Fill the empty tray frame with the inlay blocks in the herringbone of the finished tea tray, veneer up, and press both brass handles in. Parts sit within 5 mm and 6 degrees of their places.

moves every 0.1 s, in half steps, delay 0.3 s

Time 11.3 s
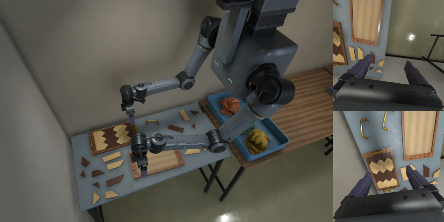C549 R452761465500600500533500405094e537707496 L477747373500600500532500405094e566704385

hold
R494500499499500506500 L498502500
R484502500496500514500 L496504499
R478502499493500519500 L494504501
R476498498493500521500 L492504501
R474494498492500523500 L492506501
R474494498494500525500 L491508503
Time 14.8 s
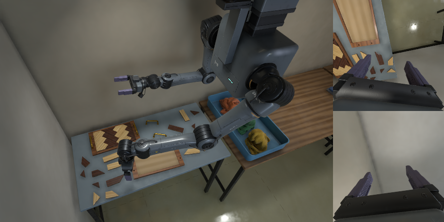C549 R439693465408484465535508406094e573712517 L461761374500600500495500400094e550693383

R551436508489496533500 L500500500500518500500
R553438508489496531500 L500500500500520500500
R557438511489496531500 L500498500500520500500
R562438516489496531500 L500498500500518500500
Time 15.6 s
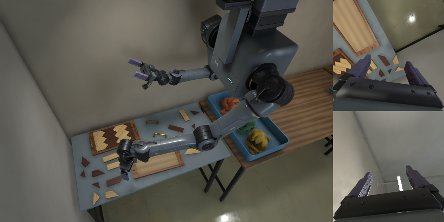C549 R463663470429438466536510407094e585709523 L461761374500600500467500406094e550693382

R562454520491496529500 L500500500500516500500
R562454518490496527500 L500500500502516500500
R564456516490496527500e520492501 L500500500500516500500
R564456516490494527500 L500500500500514500500
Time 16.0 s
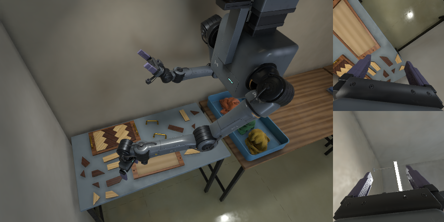C549 R477652474446422469537511408094e589707526 L461761374500600500454500411094e550692381

R562462516490494525500 L500500500500514500500
R560468517490496523500 L498500500500512500500
R558474517492496523500 L498500500500512500500
R558476515492496523500 L500500500500510500500
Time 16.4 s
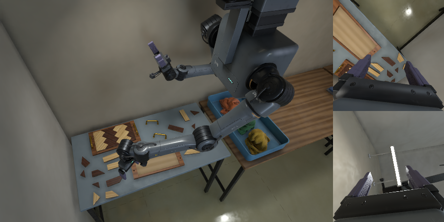C549 R491642478464411473539512408094e594705527 L461761375500600501444500417094e549692380

R556478515491496521500 L500500500500510500500
R554482517491496521500 L500500498500510500500
R541486512494498515500
hold
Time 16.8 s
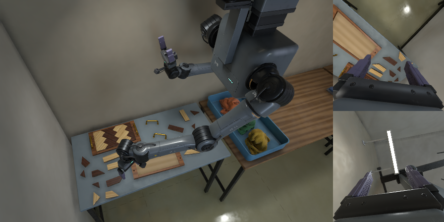C549 R504636481480404479539512409094e597702529 L461761375500600500437500423094e549691380

R502500500500500502500
hold
hold
hold
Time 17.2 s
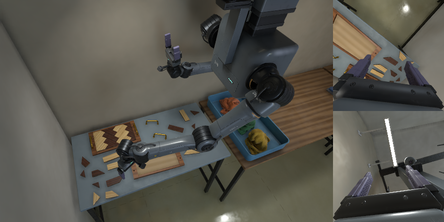C549 R511634483488402482539512409094e600701530 L461761374500600500434500425094e549691379

L502500498 B500500499
L503500496
L503502494 B500500498
L503500494 B500500496
L505500495500498500500 B500500495
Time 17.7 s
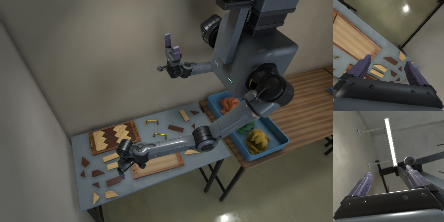C549 R511634483489402482539512409094e599701530 L461761374500600500434500425094e549691379

L505500493 B500501495
L506500489500498500500 B500501495
L506500487500496500500 B501500494
L508500489 B501500493
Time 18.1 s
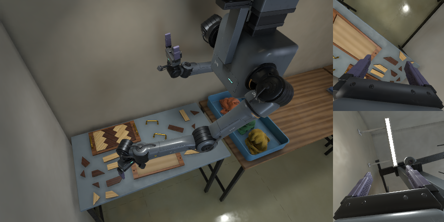C549 R511634484489402482538512408094e600701530 L461761375500600500434500425094e549692380

L510500489500498500500 B500501492
L510500485500496500500 B500501491
L511500483500496500500 B500501490
L509500483500496500500 B500501490
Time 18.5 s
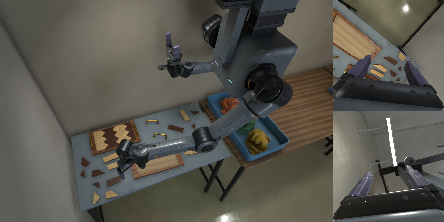C549 R511634485488402482537512408094e601701530 L461761374500600500434500425094e549693379

L513500482500496500500 B501501489
L515500480500496500500 B501500488
L511500479500494500500 B500500487
L513502480500494500500 B500501487
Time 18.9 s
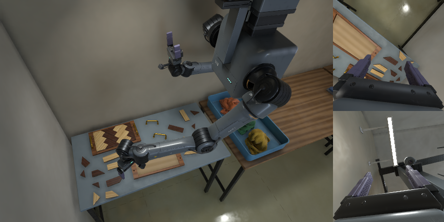C549 R513634487488402483534512407094e604701529 L461761374500600501434500425094e549695379

L518500478500494500500 B501501487
L516498476500494500500 B501501486
L516500476500494500500 B500501485
L518502474500494500500 B500501484
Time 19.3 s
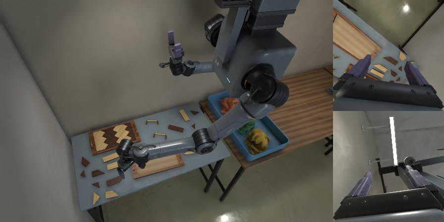C549 R514634490487402483530512405094e607701528 L461761375500600501434500425094e549697380

L518500473500494500500 B501501483
L516500472500494500500 B501502483
L519500471500494500500 B501502483
L521500469500494500500 B500501482
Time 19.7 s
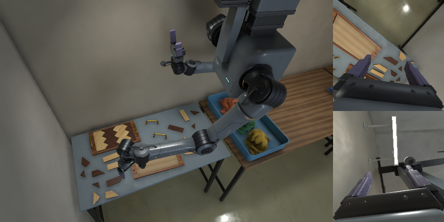C549 R516634493486402484526512404094e610701527 L461761375500600501434500425094e549699380

L521500471500492500500 B500501481
L521500471500492500500 B501501481
L521502467500492500500 B501501480
L519500467500492500500 B501502480
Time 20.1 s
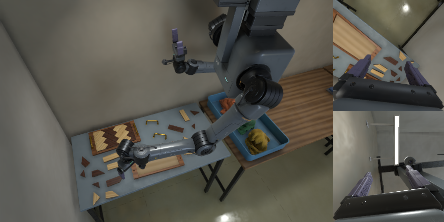C549 R518634497485402484521512403094e614701525 L461761375500600501433500425094e549701381

L523500467498492498500 B501502479
L522500463498492500500 B500501479
L520500465500492500500 B499501479
L524502465500492500500 B499501478
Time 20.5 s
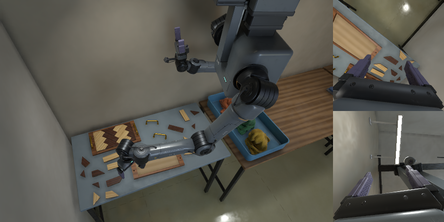C549 R521634501485402485515512402094e619701523 L460761375499600501434500425094e549703382

L522500461500492500500 B500501477
L522500461500490500500 B500501477
L522500463500490500500 B500501477
L524500461500492500500 B500501477
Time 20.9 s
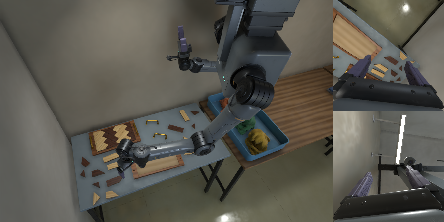C549 R525634505484402486508512401094e624701521 L460761375500600500433500426094e549705383

L522500461500492500500 B499501477
L522500461500490500500 B499501477
L525500459500490498500 B500501476
L525500459500490500500 B500501476
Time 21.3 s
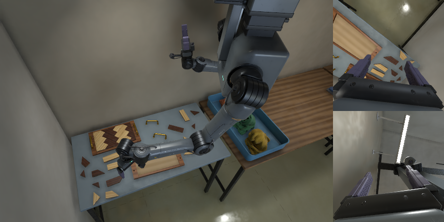C549 R529634509483402488501512401094e629701518 L460761376500600501433500426094e548707385

L523500459500490500500 B499501475
R502500500 L525502457498492500500 B499501475
L523500457498492500500 B500501475
L523498457500490500500 B500501476
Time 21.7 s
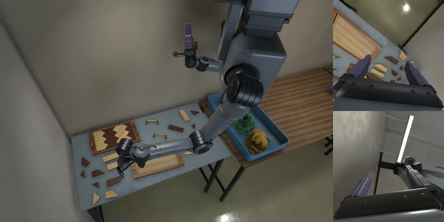C549 R534634513482402489493512401094e634701515 L460761376500600501433500426094e548708387

L525500459500490500500 B499501476
L525500457500490500500 B499501475
L525500457500490500500 B500501475
L523500459500490500500 B500501475
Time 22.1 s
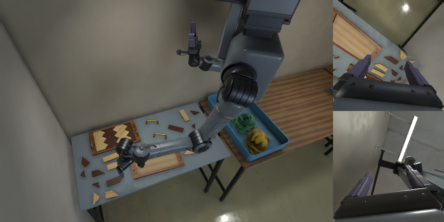C549 R539634517481402490486512402094e639701511 L460761376500600501433500426094e547710389

L523500459500490500500 B499501475
L525500457500490500500 B499501476
L525502457500490500500 B500500476
L523500457500492500500 B500500475
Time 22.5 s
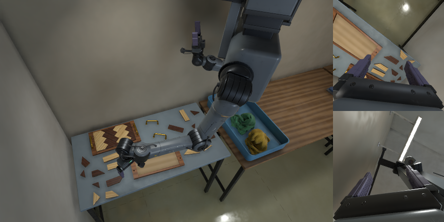C549 R545634521480402492478512403094e644701506 L460761376500600501433500426094e547710392

L521500459500492500500 B499501475
L523500457498490500500 B499501476
L523500457498490500500 B500500477
L522500461500490500500 B500500477
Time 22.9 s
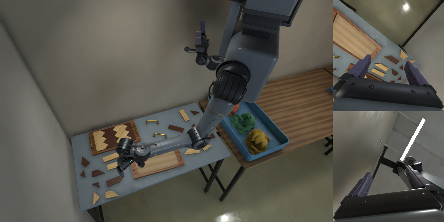C549 R551634524480402493471512405094e649701502 L460761377499600501432500426094e546711395

L522500461500490500500 B499501476
L523500457500492500500 B499501476
L523500459500492500500 B500500477
L520500463500492500500 B500500478
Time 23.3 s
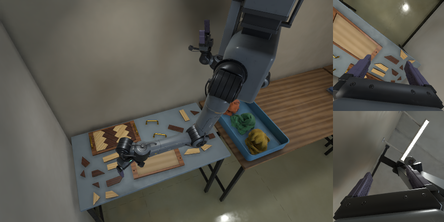C549 R557634527479402495464512408094e653701498 L459761377499600501433500426094e545712398

L520500461500492498500 B500500478
L523500459498492498500 B500500478
L520500463500490500500 B500500479
L520500465500490500500 B499501479
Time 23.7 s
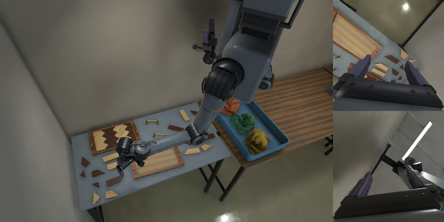C549 R563634529479402496457513410094e657701493 L459761378499600501432500427094e544712402

L518498464500492500500 B499501479
L518500462500494500500 B500500480
L517500466500492500500 B500500481
L519500469498492500500 B500500481
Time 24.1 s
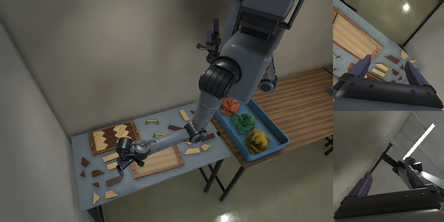C549 R569634530479402498451512413094e660701488 L459761378500600501432501426094e543712405

L520500465498492500500 B500500481
L517500468500494500500 B500500482
L515500470500494500500 B500500483
L515500470500494500500 B500500483
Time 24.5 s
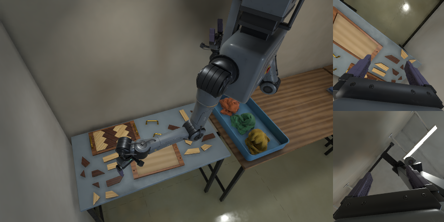C549 R574634532479402499446512417094e662701484 L459761378500600500432500427094e542712408

L515500470500494500500 B500500484
L515500472500494500500 B500500485
L514500474500494500500 B500500485
L512500476500494500500 B500500485
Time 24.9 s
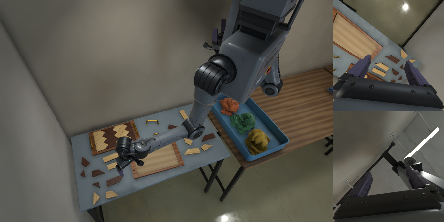C549 R579634532479402500442512420094e664701480 L459761378500600500432500427094e541712411

L512500476500494500500 B500500486
L512500476500494500500 B500500487
L512500478 B500500488
L511500479498496500500 B500500489
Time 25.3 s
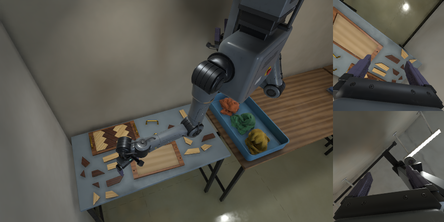C549 R583634533479402501438512423094e666701477 L459761378500600501432500427094e540712413

L509500479498496500500 B500500489
L509500481500496500500 B500500490
L509500483500496500500 B500500491
L508500485500496500500 B500500491
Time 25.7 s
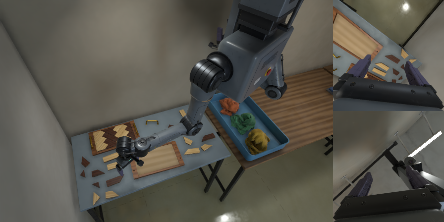C549 R586634533479402502435512425094e667701474 L459761379500600500432500427094e539712415

L508500485 B500500492
L506500489500498500500 B500500493
L506500489500498500500 B500500494
L504500490500498500500 B500500495
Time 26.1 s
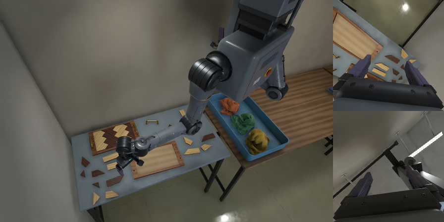C549 R589634534479402503433512427094e668701472 L459761379500600500432500427094e539712417

L503500492500498500500 B500500495
L503500492500498500500 B500500496
L503500494 B500500497
L503500496 B500500498
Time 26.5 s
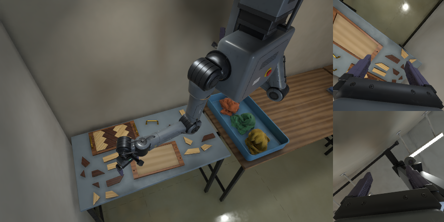C549 R591634534479402503431512428094e668701470 L459761379500600500431500427094e538712418

hold
L500500498500498500500
hold
hold
